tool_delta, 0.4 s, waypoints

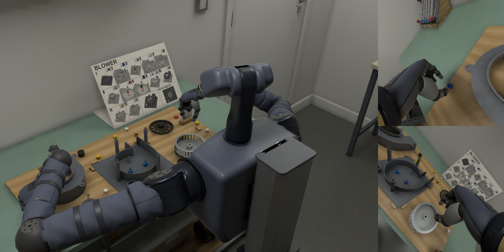R 18 853 1297, 0 100 0, -88 0 47, 14, tips 15 27 124, 16 67 126, 6 44 74, -10 41 66, -21 39 60. L -484 979 919, 0 100 0, 96 0 30, 16, tips 15 -25 124, 15 -68 125, 6 -44 74, -10 -40 66, -21 -39 59. Base. Camera 1050, 1 57 82, 100 -2 0

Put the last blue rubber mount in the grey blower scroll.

R498498513500500499499t500500500i500500500m500500500r500500500l500500500 L498498515500500500499t500500500i500500500m500500501r500500500l500500500
